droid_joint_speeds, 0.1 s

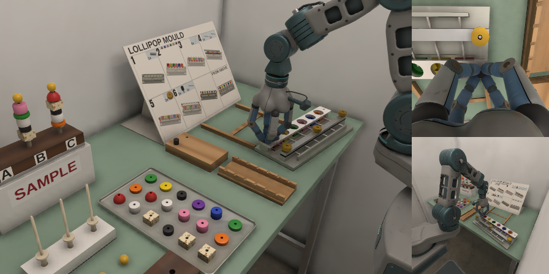R joints 28 -31 14 121 0 46 -34, 532 -59 907, 0 0 -100, 79 61 0, 10, tips 0 -13 157, 15 0 157, 0 16 157, -14 0 157. Torso joints 584. Base. Camera 143 758 1434, 51 -68 -52, -79 -62 4

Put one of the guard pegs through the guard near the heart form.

[0.00, 0.00, 0.02, 0.00, 0.00, -0.02, 0.00, 1.00, 0.000, 0.000, 0.000, 0.000, 0.000, 0.000, 0.000, 0.000, 0.000, 0.000, 0.000, 0.000, 0.000, 0.000, 0.000, 0.00]
